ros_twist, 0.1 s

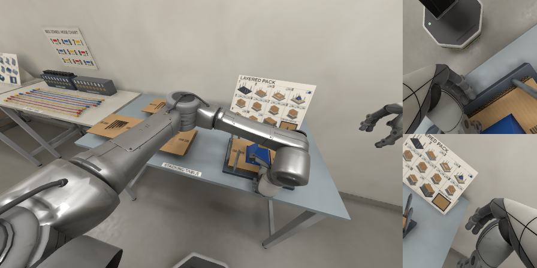R 581 -434 263, 8 1 -100, 99 -8 8, 56, tips 13 15 134, 26 87 135, 7 87 135, -11 43 71. L 487 -136 60, 82 -4 -57, 57 -3 82, 39, tips 14 -22 134, 26 -77 135, 6 -77 135, -11 -44 70. Base. Head 14 41. Camera 137 17 552, 72 19 -66, 25 -97 0

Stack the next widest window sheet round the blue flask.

right_twist: {linear: {x: -0.002, y: -0.003, z: 0.000}, angular: {x: 0.00, y: 0.00, z: 0.00}}
right_gripper: {position: 0.056}
right_thumb: {thumb_x: 0.000, thumb_y: 0.000, thumb_z: 0.000}
right_index: {index_x: 0.000, index_y: 0.000, index_z: 0.000}
right_middle: {middle_x: 0.000, middle_y: 0.000, middle_z: 0.000}
right_ring: {ring_x: 0.000, ring_y: 0.000, ring_z: 0.000}
left_twist: {linear: {x: -0.062, y: 0.176, z: 0.042}, angular: {x: -0.03, y: 0.09, z: -0.01}}
left_gripper: {position: 0.038}
left_thumb: {thumb_x: 0.004, thumb_y: -0.021, thumb_z: 0.000}
left_index: {index_x: 0.000, index_y: 0.000, index_z: 0.000}
left_middle: {middle_x: 0.000, middle_y: 0.000, middle_z: 0.000}
left_ring: {ring_x: 0.000, ring_y: 0.000, ring_z: 0.000}
cmd_vel: {linear: {x: 0.000, y: 0.000}, angular: {z: 0.00}}
head: {pan: 0.00, tilt: 0.00}
